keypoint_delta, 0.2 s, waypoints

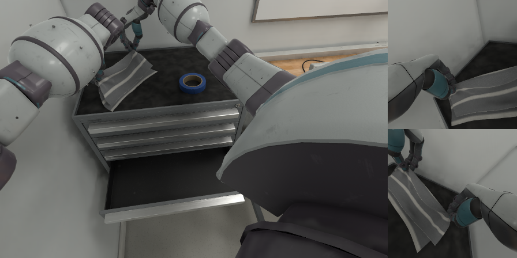R -263 458 854, -4 100 0, -100 -4 7, 0, tips 22 58 150, 33 70 155, 5 64 152. L -361 460 639, -4 100 7, 97 5 -25, 0, tips 21 -54 151, 30 -72 154, 6 -67 153. Camera 1517, 0 77 64, 100 0 0

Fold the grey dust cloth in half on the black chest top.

R508468503500501499501501505t504525487i495476488m501494497 L510468507500500489501500492t502491497i499511496m500503499
